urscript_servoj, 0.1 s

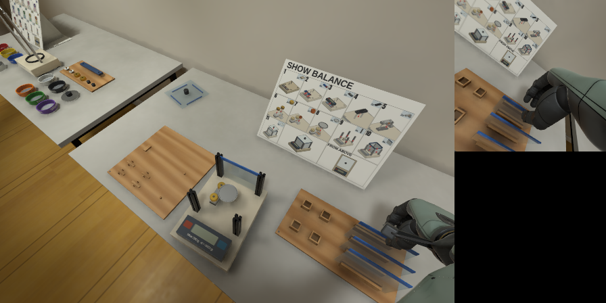R joints 9 27 62 19 -56 -32, 740 -32 132, 0 0 -100, 96 30 0, 18, tips 19 38 148, 31 75 150, 8 75 150, -14 48 79. Torso joints 786. Base. Camera 347 68 661, 34 50 -79, 80 -60 -3
servoj([0.1581, 0.4637, 1.0862, 0.3262, -0.9844, -0.5604])
rq_move(216)
set_thumb([0.019, 0.038, 0.148])
set_index([0.031, 0.075, 0.150])
set_middle([0.008, 0.075, 0.150])
set_ring([-0.014, 0.048, 0.079])
set_torso([0.786])
set_base([0.000, 0.000, 0.0000])

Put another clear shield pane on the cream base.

servoj([0.1581, 0.4680, 1.0728, 0.3278, -0.9758, -0.5639])
rq_move(217)
set_middle([0.008, 0.074, 0.150])
set_base([0.000, 0.000, -0.0002])
